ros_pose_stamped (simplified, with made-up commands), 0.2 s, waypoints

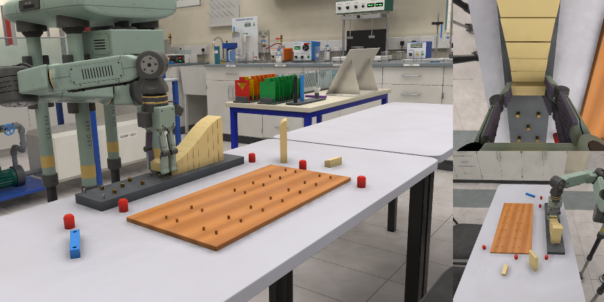R 468 -169 803, -1 0 -100, 100 -2 -1, 53. Base. Camera 1323 -924 1081, -63 75 -22, 77 64 -4
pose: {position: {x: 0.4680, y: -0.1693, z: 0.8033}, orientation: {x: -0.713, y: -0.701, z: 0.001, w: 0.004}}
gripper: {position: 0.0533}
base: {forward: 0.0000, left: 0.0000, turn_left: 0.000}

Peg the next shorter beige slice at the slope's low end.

pose: {position: {x: 0.4679, y: -0.1693, z: 0.7979}, orientation: {x: -0.713, y: -0.702, z: 0.000, w: 0.003}}
gripper: {position: 0.0397}
